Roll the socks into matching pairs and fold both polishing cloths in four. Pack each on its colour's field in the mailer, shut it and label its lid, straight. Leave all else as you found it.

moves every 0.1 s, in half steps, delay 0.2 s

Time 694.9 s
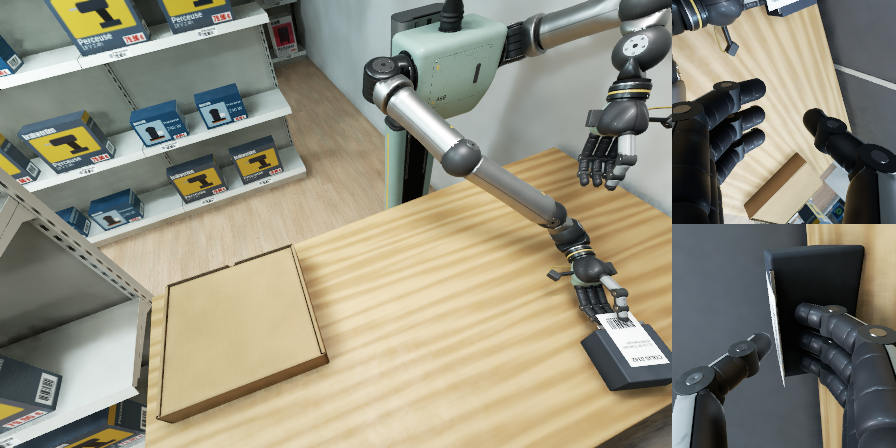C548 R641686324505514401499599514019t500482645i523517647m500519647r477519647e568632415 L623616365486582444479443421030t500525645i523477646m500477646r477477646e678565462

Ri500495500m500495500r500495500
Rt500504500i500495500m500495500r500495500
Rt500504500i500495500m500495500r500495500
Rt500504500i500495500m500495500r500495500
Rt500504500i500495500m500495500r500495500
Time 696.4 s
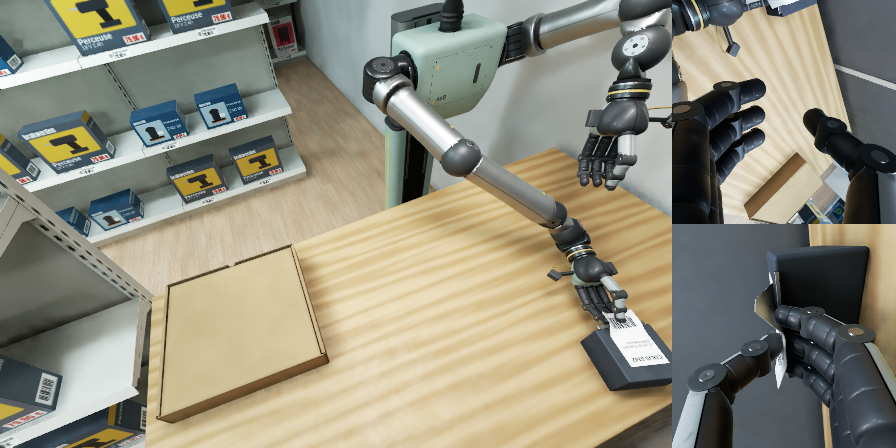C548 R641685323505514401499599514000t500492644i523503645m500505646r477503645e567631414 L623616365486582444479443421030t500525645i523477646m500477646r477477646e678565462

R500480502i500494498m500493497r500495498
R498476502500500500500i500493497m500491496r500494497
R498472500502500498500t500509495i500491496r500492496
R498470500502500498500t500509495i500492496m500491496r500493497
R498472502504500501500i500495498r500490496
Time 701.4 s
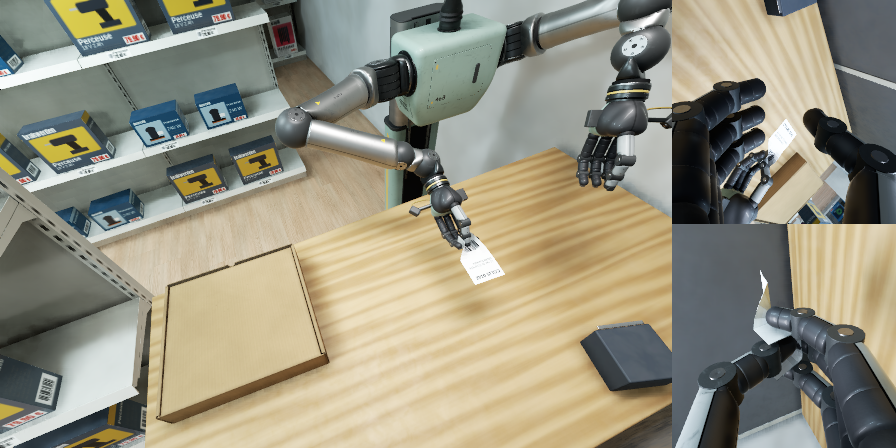C548 R560656363529538412488593536000t500501641i523496644m500511649r477495644e459602423 L622616365486582444479443421030t500525645i523477646m500477646r477477646e678566462

hold
hold
hold
hold
hold
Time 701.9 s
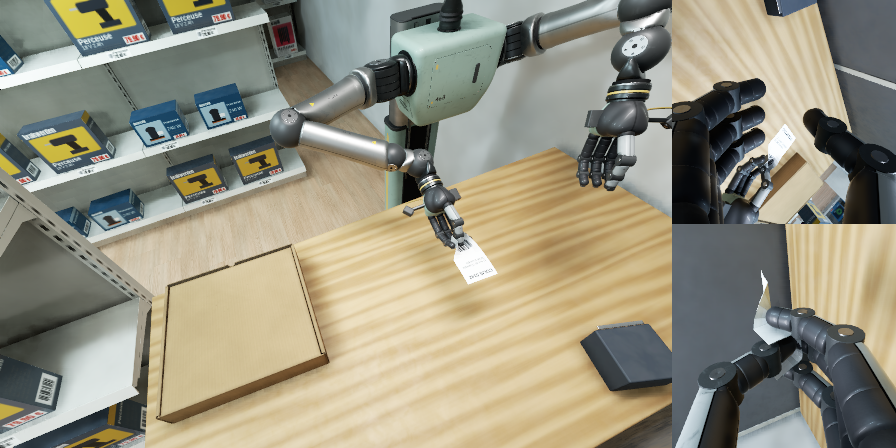C548 R558656363529538412488593536000t500501641i523496644m500511649r477495644e457604426 L622616365486582444479443421030t500525645i523477646m500477646r477477646e678566462

R501498504
hold
hold
R501498504
hold
hold
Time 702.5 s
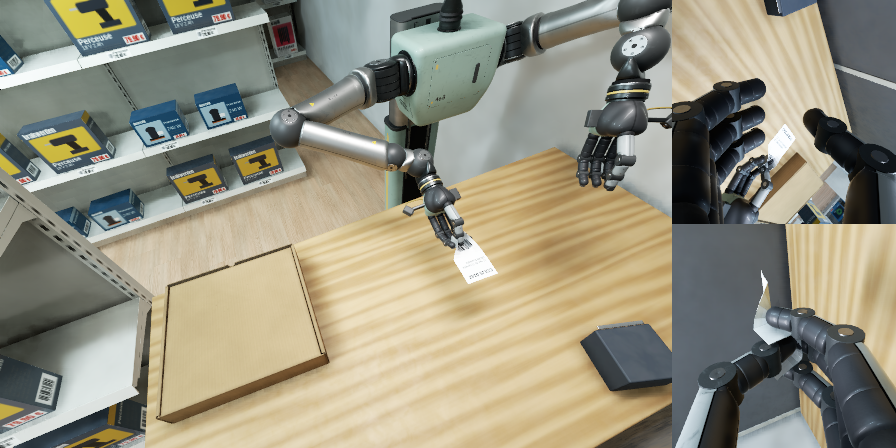C548 R558655363529538412488593536000t500501641i523496644m500511649r477495644e457604426 L622616365486582444479443421030t500525645i523477646m500477646r477477646e678565462

B499497500
B497490500
B496483500
R494500501500500500500 B494477500
B492471500
B490464500
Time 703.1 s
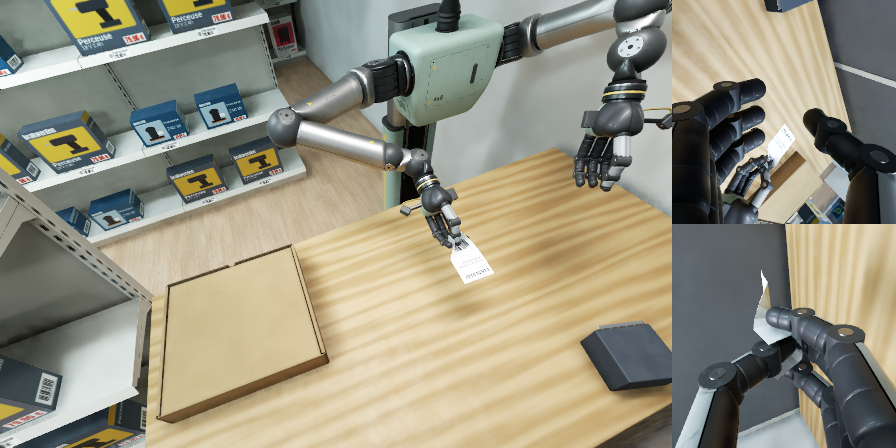C548 R554655363529538412488593536000t500501641i523496644m500511649r477495644e450603425 L618616365486582444479443421030t500525645i523477646m500477646r477477646e671565462

B489458500
B488453501
B487449501
B485444500
B484441500
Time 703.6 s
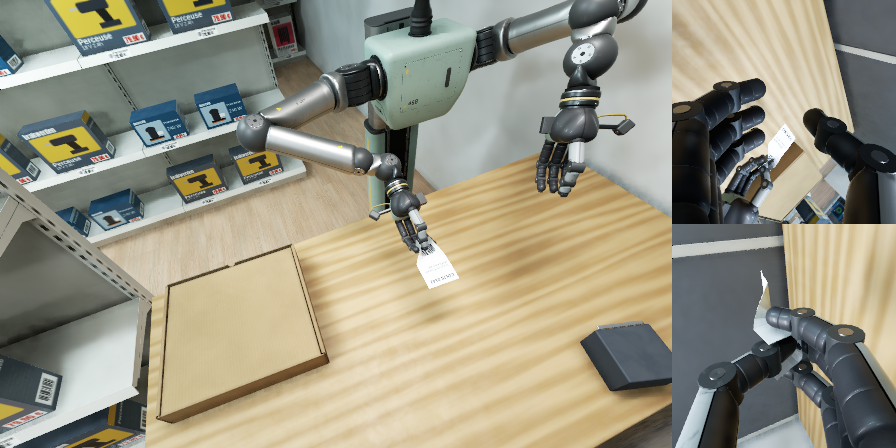C548 R534655361529538412488593536000t500501641i523496644m500511649r477495644e432603423 L597616363486582444479443421030t500525645i523477646m500477646r477477646e653565460

Ri500501501m500483493 B483438500
R499498504 B483435500
B482432500
B482432500
Ri500499499 B481431500
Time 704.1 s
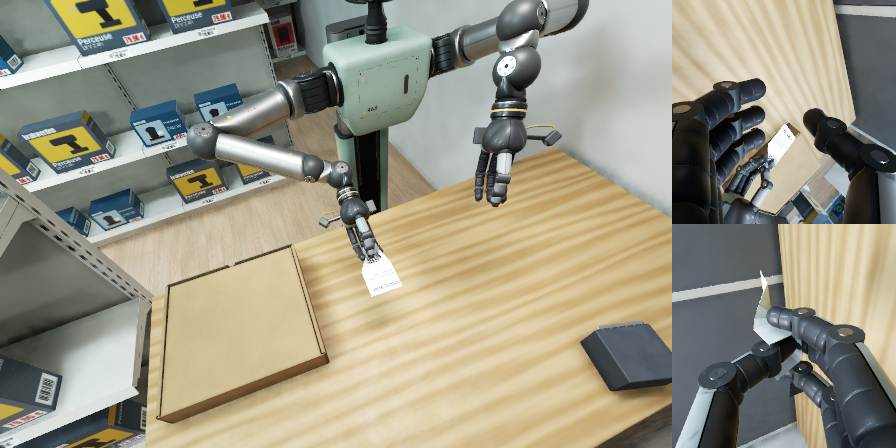C548 R496655357529538412488593536000t500501641i523497645m500511649r477495644e391603419 L560616359486582444479443421030t500525645i523477646m500477646r477477646e611565456

B482432501
B482432501
Ri500497499 B482433500
B483437500
B484440500
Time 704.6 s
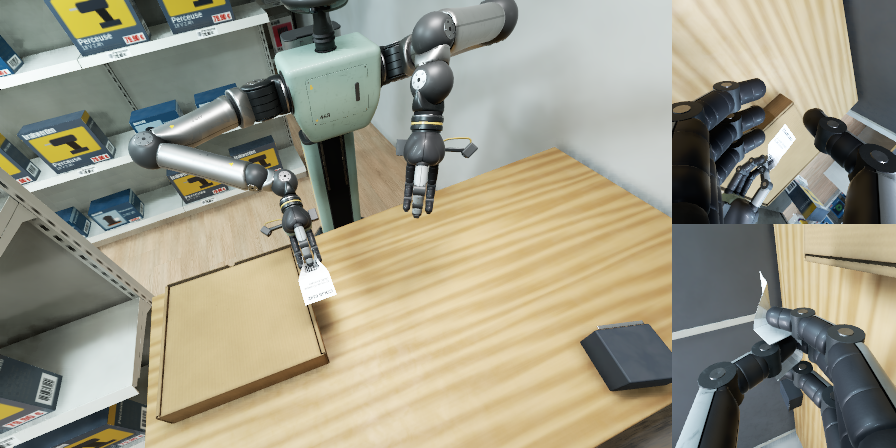C548 R458655354530538412488593536000t500501641i523496644m500511649r477495644e352603415 L522616356487582444479443421030t500525645i523477646m500477646r477477646e573565453

B485443500
Ri500501500m500482493 B486448500
B488453500
B489458500
Ri500499500 B490464500
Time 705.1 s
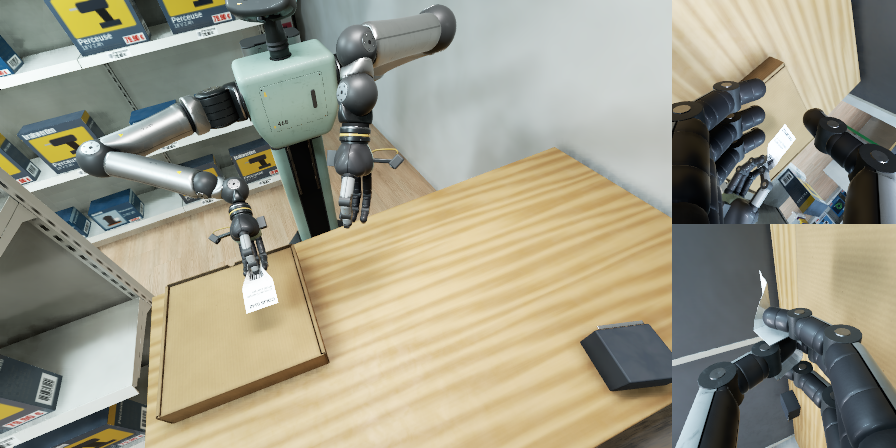C548 R425656351530538412488593536000t500501641i523494643m500511650r477495644e322603412 L489616353487582444479443421030t500525645i523477646m500477646r477477646e542566450

B491469500
B494475501
B495482501
B497489500
hold
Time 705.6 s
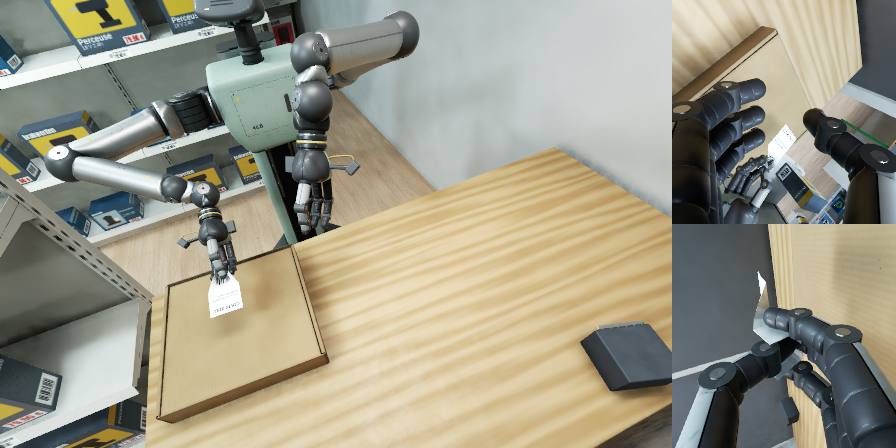C548 R409656349530538412488593536000t500500642i523494644m500511650r477495644e307603410 L473616351487582444480443421030t500525645i523477646m500477646r477477646e528566449

hold
hold
hold
hold
hold
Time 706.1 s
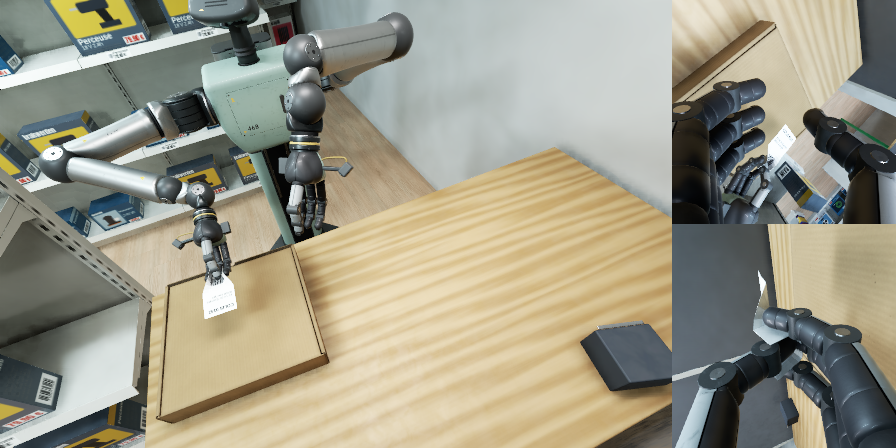C548 R407656349530538412488593536000t500500642i523494643m500511650r477495644e304603410 L471616351486582444480443421030t500525645i523477646m500477646r477477646e525566448

hold
hold
hold
R507502505502500500500 L491508495500504500500
R511504506506500501500 L476518485500508500500
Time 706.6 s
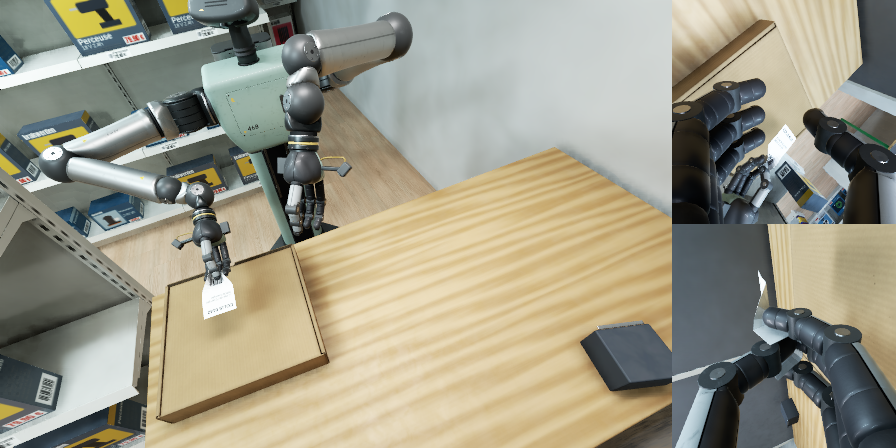C548 R406656349530538412488593536000t500500642i523494643m500511650r477495644e304603410 L470616351487582444480443421030t500525645i523477646m500477646r477477646e525565448

R513506506506500501500 L469526478500510500500
R511508506508500503500 L469528478500510500500
R511510508508500503500 L466528479500510502500
R513508506508500501500 L462528479498512502500
R513510506510500501500 L460532479498514500500
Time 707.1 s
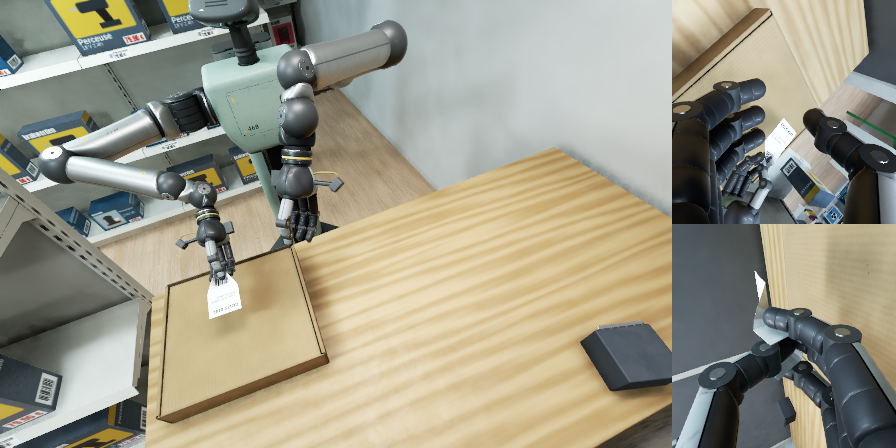C548 R409657350530542414487591540000t500500642i523494643m500511650r477495644e310601405 L463622345482582446473443422030t500525645i523477646m500477646r477477646e519569443

R511508506510500503500 L458536478500514500500
R511510506510500503500 L456540478500514502500
R511512506510500503500 L458540480500514502500
R511512506510500503500 L456538482498514500500
R509512505512502502500 L454538482498514500500
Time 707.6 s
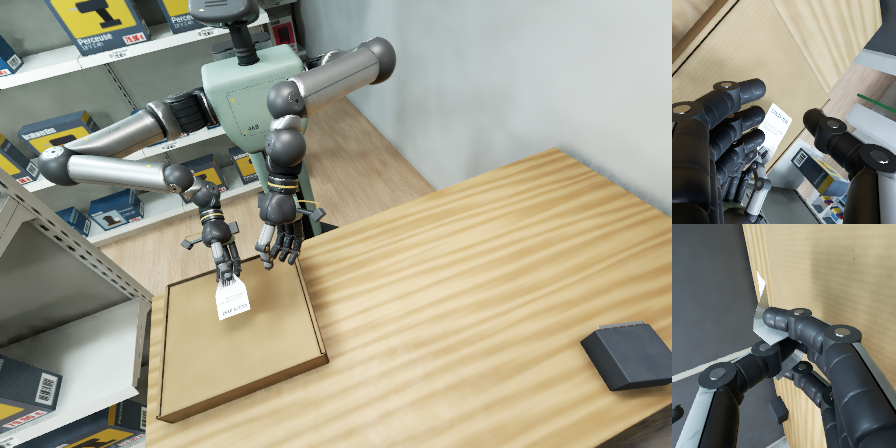C548 R412660351529549418486587547000t500500642i523494643m500511650r477495644e316598400 L452631339476582448465443426030t500525645i523477646m500477646r477477646e513574437

R507512505512502502500 L454542482500514500500
R507514505510500503500 L456540482500514502500
R506514503510500503500 L458538484500516502500
R504512503510500501500 L459536487498516500500
R501510504 L459536491498514500500
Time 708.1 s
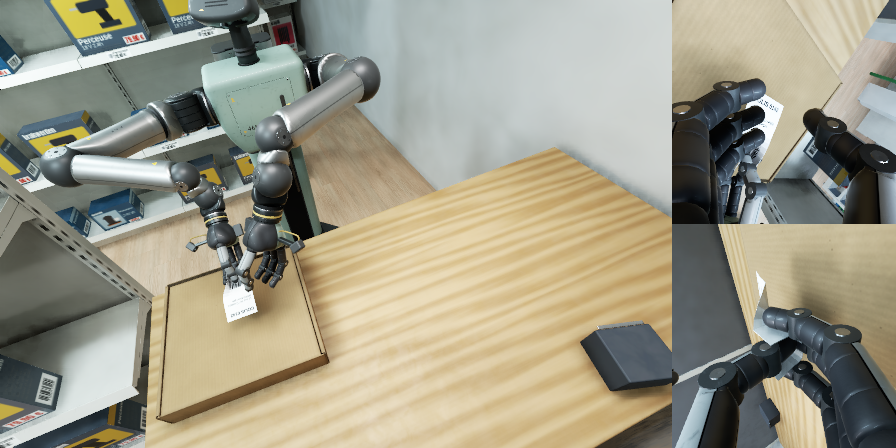C548 R414665351528558423484582556000t500501642i523494643m500511650r477495644e322597396 L439643333469582452455443431030t500525645i523477646m500477646r477477646e504581431

R501512504502500500500 L459536493500514500500
R502512502 L460534495500514502500
R502510502 L464534495498512500500
R502510502 L468528498498510500500
R501510504 L474522501500508500500
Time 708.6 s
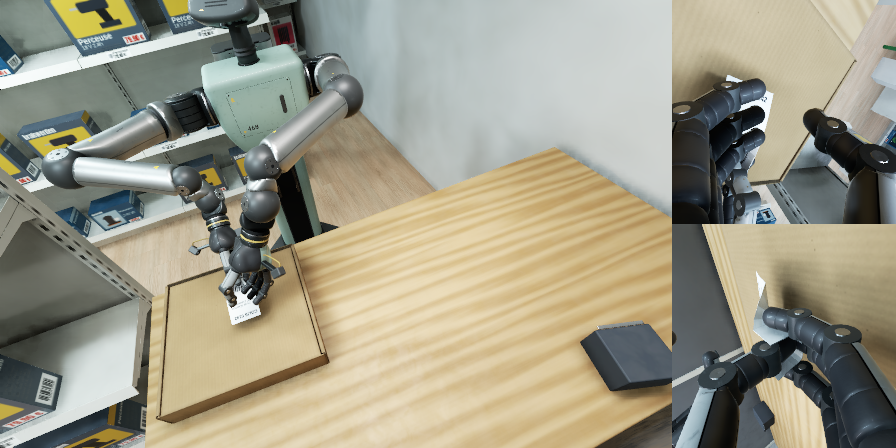C548 R414669351528562426484579559000t500501642i523494643m500511650r477495644e323598396 L428653330462582457446443438030t500525645i523477646m500477646r477477646e493588426

L486510502500506502500
L496502503
hold
hold
hold
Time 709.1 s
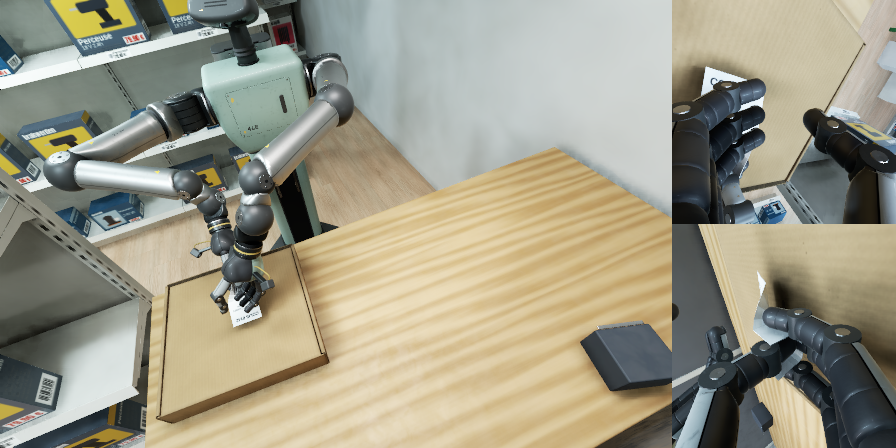C548 R414671351528562426484579559000t500501642i523494643m500511650r477495644e322599396 L422658329459582460442442442030t500525645i523477646m500477646r477477646e488591425

hold
hold
R504496503
hold
hold
hold
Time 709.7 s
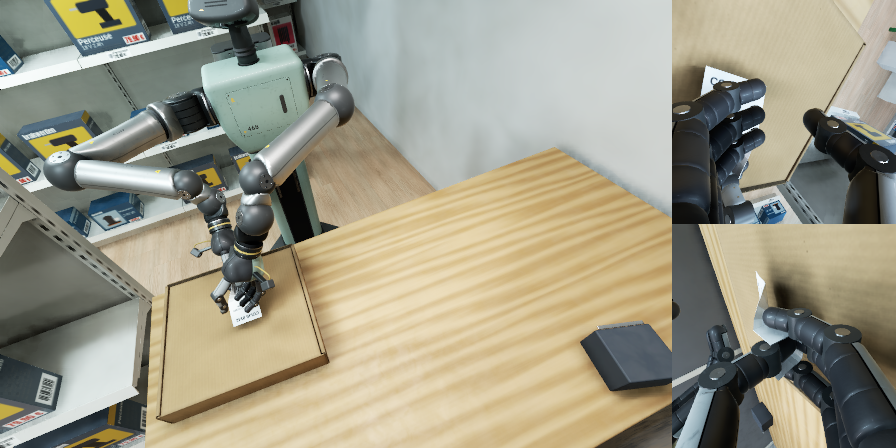C548 R415671351528561426484579559000t500501642i523494643m500511650r477495644e323599395 L422658329459582460442442442030t500525645i523477646m500477646r477477646e488591425

R500500502 L499502504
R500504502 L497508506
R500508502 L497512504
R501508504 L498514502
R501508504 L496514501
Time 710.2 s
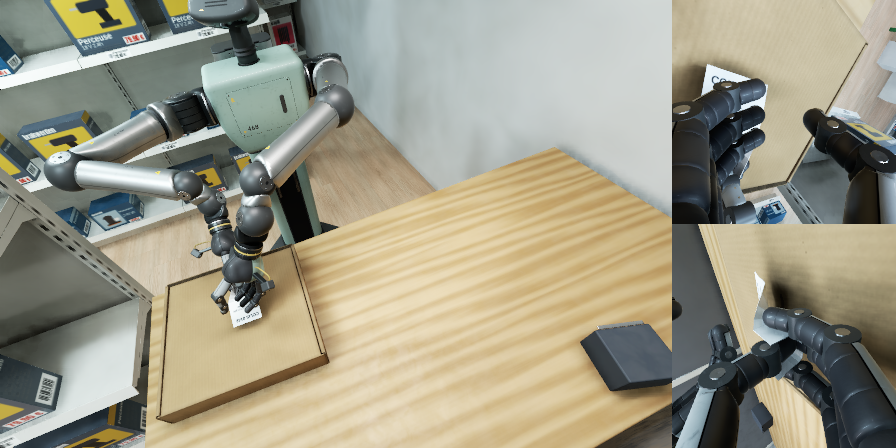C548 R414672351528561426484579559000t500501642i523494643m500511650r477495644e322600396 L421660329459582460442442442030t500525645i523477646m500477646r477477646e488592425

R503510504500502500500 L494514503
R501510504 L496516503
R501508504 L497516504
R499508504e500500500 L497516504
R499506504 L496514503
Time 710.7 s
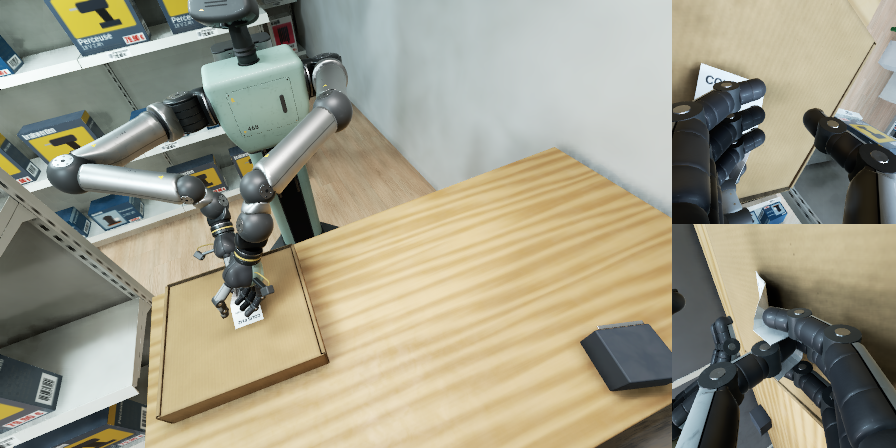C548 R414675351527562426484579560000t500501642i523494643m500511650r477495644e323602395 L420665329459582460442442442030t500525645i523477646m500477646r477477646e487595424

R501504504 L496512503
R501504504 L496508503
R501502504t500507497m500482492 L497504504
hold
hold
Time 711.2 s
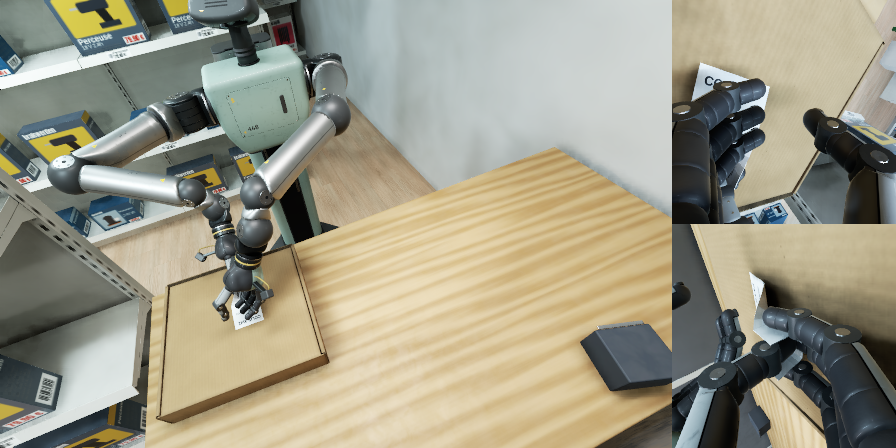C548 R414677352527562426484579560000t500501642i523494643m500511650r477495644e323602395 L418668329459582460442442442030t500525645i523477646m500477646r477477646e485597424

hold
hold
hold
L503498504
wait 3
L499502504
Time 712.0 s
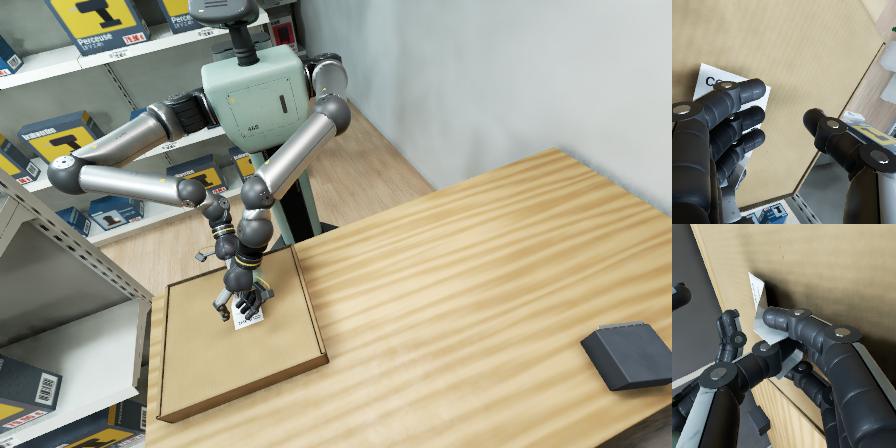C548 R414677352527562426484579560000t500501642i523494643m500511650r477495644e323602395 L418668329459582460442442442030t500525645i523477646m500477646r477477646e486597424

L497508504
L497512504
L499514504
L499516504
L501516504
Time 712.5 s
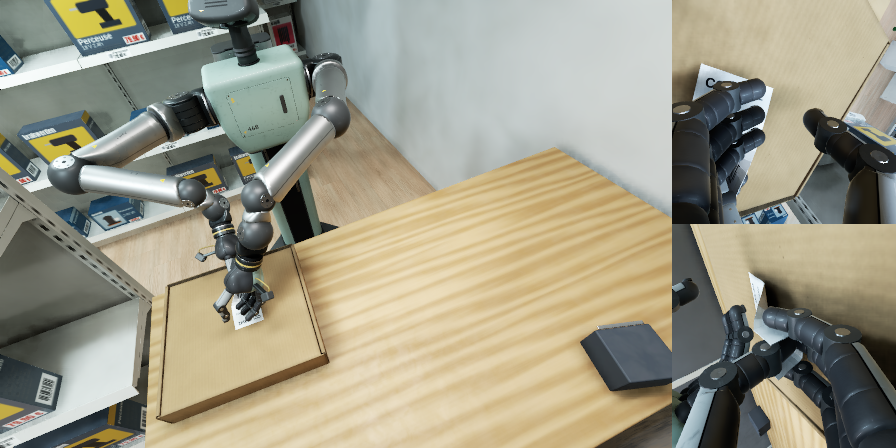C548 R414677352527562426484579560000t500501642i523494643m500511650r477495644e323602395 L418671329459582460442442442030t500525645i523477646m500477646r477477646e485598424

L501516504
L502516502
L502516502
L501514504
L501512504
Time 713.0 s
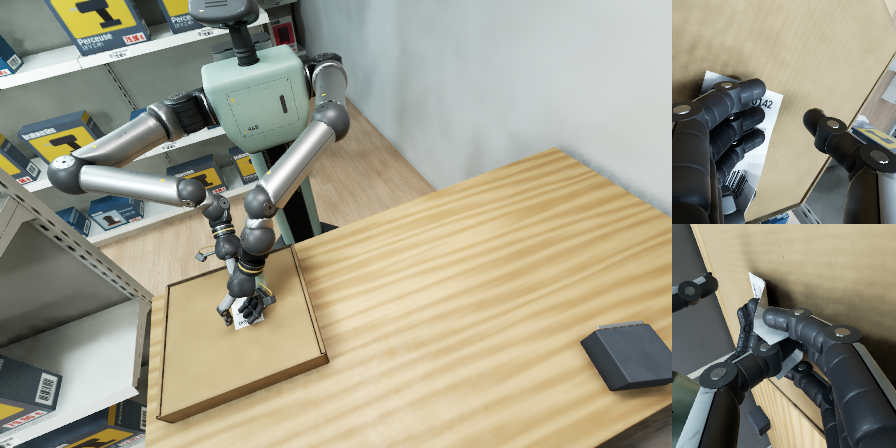C548 R414677352527562426484579560000t500501642i523494643m500511650r477495644e323602395 L418676329459582460442442442030t500525645i523477646m500477646r477477646e485601424

L501510504
L501508504
Lr500497501
Rm500481491r500499500 Lr500496501
Lr500495501
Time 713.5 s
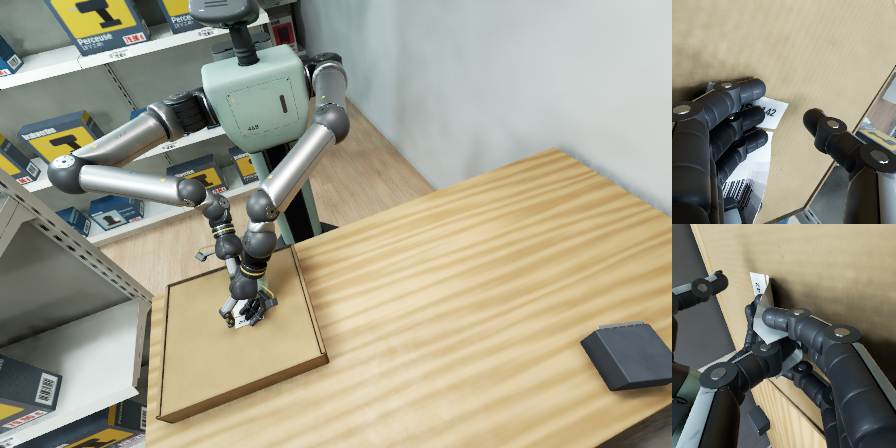C548 R414677352527562426484579560000t500501642i523494643m500511650r477495644e323602395 L418678329459582460443442442030t500525645i523477646m500477646r477480646e484603424

Rt500505498m500485494 Lr500494501
Rt500502499m500495498r500501500
R502496502t500499500m500501500 Lr500493502
Ri500501500 Lm500500501r500493502
Rt500498500i500502500r500502500 Lr500493502
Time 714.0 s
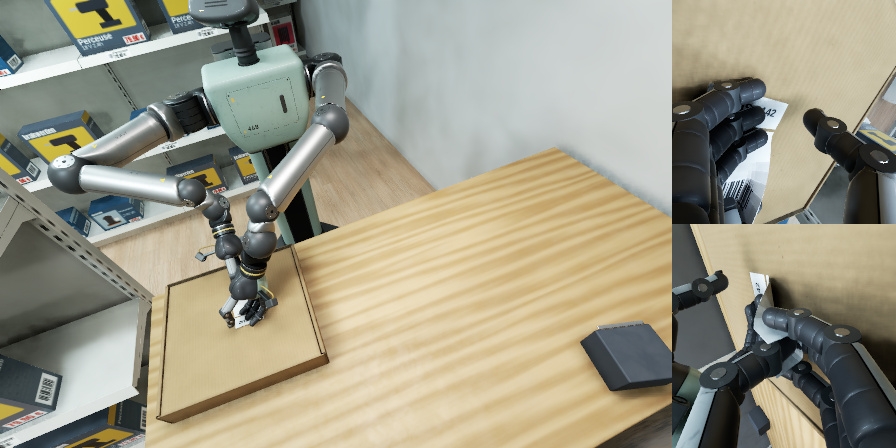C548 R414677352527562426484579560000t500501642i523494643m500512650r477495644e323602395 L418678329459582460442443442030t500525645i523477646m500477646r477480646e484603423

Rt500498500m500500499r500502500 Lm500499501
Rt500496500i500505500m500502499r500504500 Lr500493501
Rt500490501i500511501m500503498r500510501
Rt500489502i500513502m500501497r500511502 Li500499501
Rt500492503i500511503m500498497r500510503 Lm500498500
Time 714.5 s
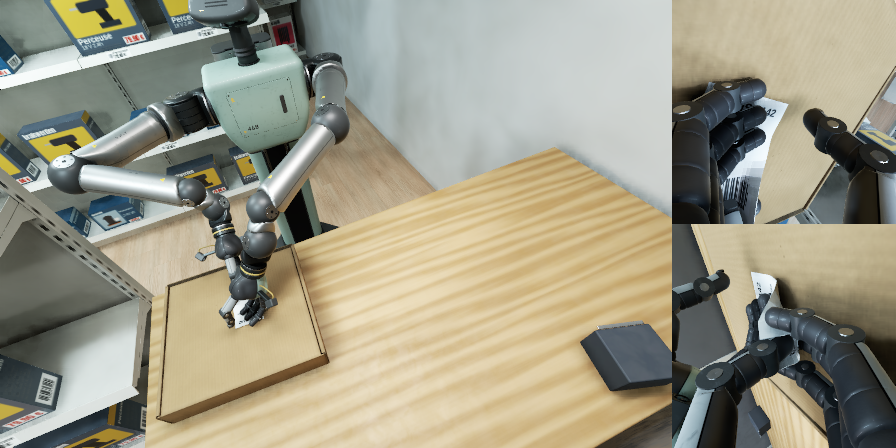C548 R414677352527561426484579560001t500497642i523498643m500515649r477499644e323602395 L418678329459582460443442442029t500525645i523477646m500478647r477478647e484603423

Ri500507503m500496497
Rt500495501i500506501m500498497r500506501
Rt500496501i500505501 Lr500494501
R501496504m500499498
Rt500497500m500500499r500503500 Li500498500
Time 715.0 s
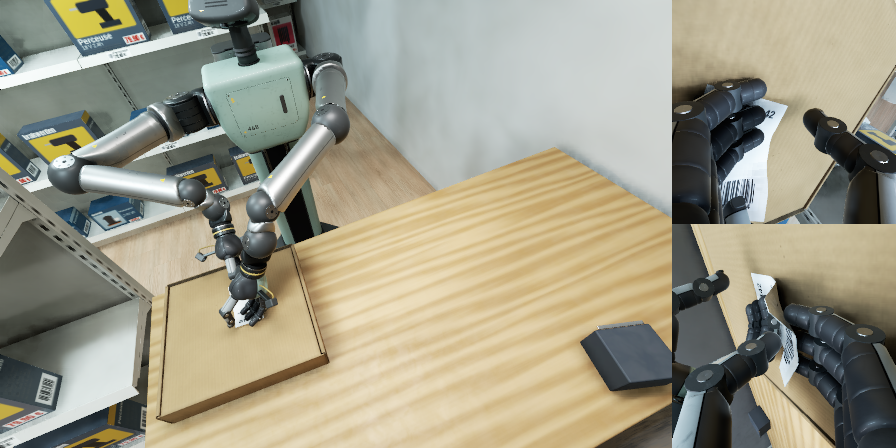C548 R414677352527561426484579560009t500487645i523511646m500513646r477511646e323602395 L418678329459582460443442442030t500525645i523478647m500477646r477476647e484603423

Rt500497500i500503500m500502499r500504500
R501494504t500497500i500503500m500502500 Lr500495501
Rm500502500
Rt500498500i500503500m500502500r500502500
Rt500497500i500503500m500504500r500503500
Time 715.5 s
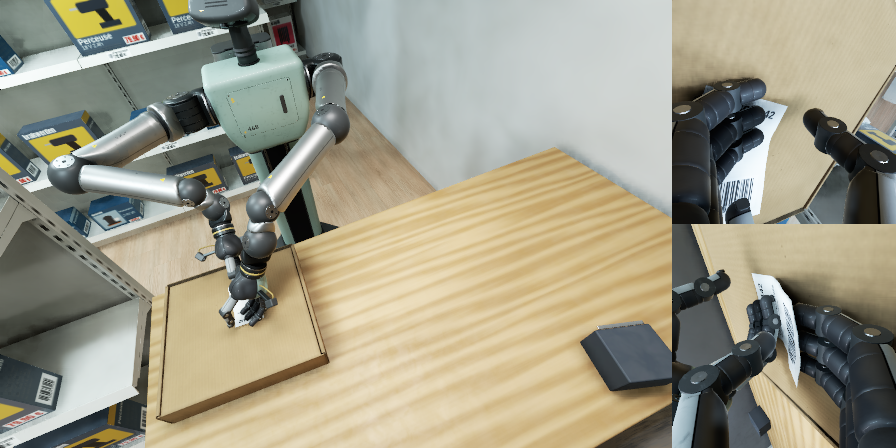C548 R414676352527561426484579560015t500483645i523515646m500516646r477515646e323602395 L418678329459582460443442442030t500525645i523477646m500477646r477476646e484603423

Rm500504501
hold
Lm500498501r500496502
hold
Li500498501
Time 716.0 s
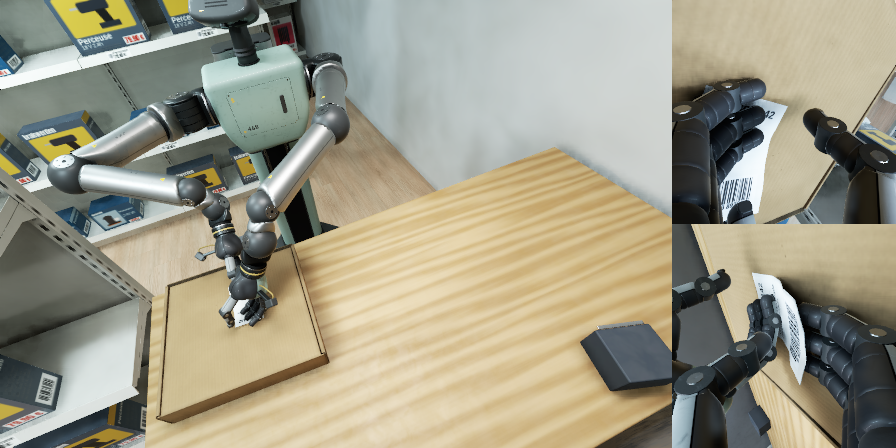C548 R414676352527561426484579560021t500481645i523518647m500520647r477518646e323602395 L418678329459582460443442442030t500525645i523477646m500477646r477476646e484603423

Rm500499500
Lr500496501
R499498508
R498498512m500499500
R496498518 Lm500498500
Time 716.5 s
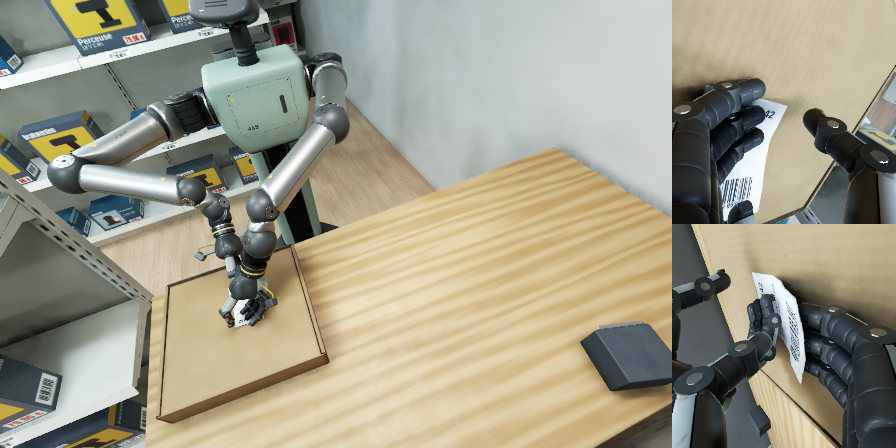C548 R414676352527561426484579560021t500481645i523518647m500519647r477518646e323602395 L418678329459582460443442442030t500525645i523477647m500477647r477477647e484603423

R495498522 Li500498500
R493496519 Lr500497500
R493498519
R495496522
R495496522
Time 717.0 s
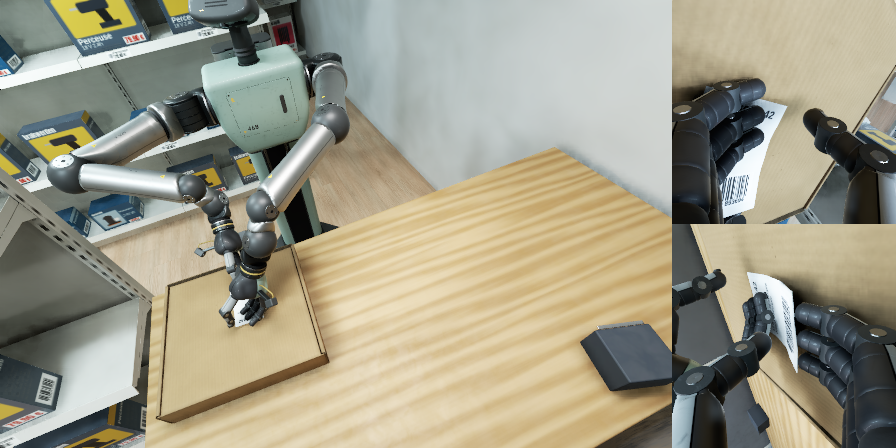C548 R412676356527561426484579560020t500481645i523518646m500518647r477518646e322602396 L418678329459582460442442442030t500525645i523477646m500477646r477477647e484603423

R495492520
R495490520 Lr500498501
R498488518504498503500
R500488516507498507500 Lm500498501
R498484512507500507500
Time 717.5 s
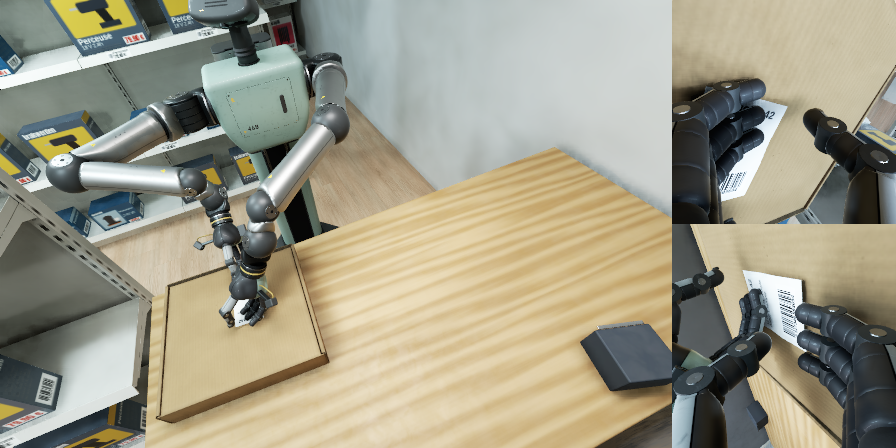C548 R411675361527562426484579560020t500481645i523518646m500518647r477518646e322601396 L418678329459582460442442442030t500525645i523477646m500477646r477477646e484603423

R499482508507500507500
R499480508507498507500 Li500498501
R499480506505498507500
R499482504505500505500
R502484502505500505500
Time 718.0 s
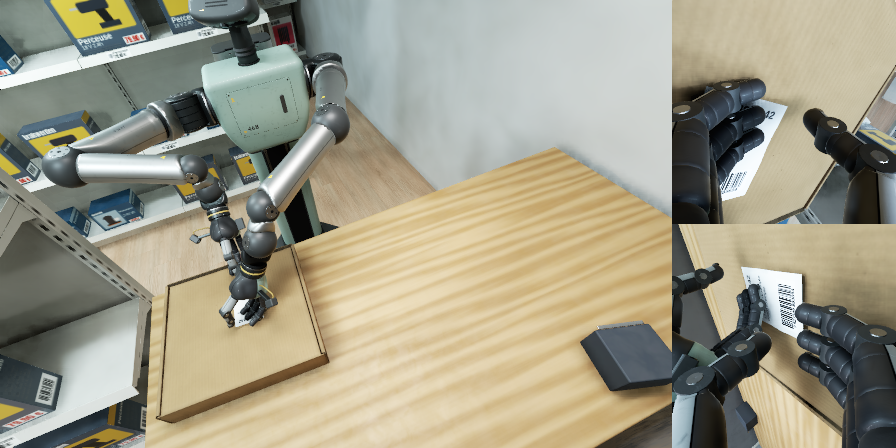C548 R410670363524568431478573565020t500481645i523518646m500518647r477518646e326595394 L418678329459582460442442442030t500525645i523477647m500477647r477477647e484603423

R504488503
hold
hold
Lm500497501
R500500500
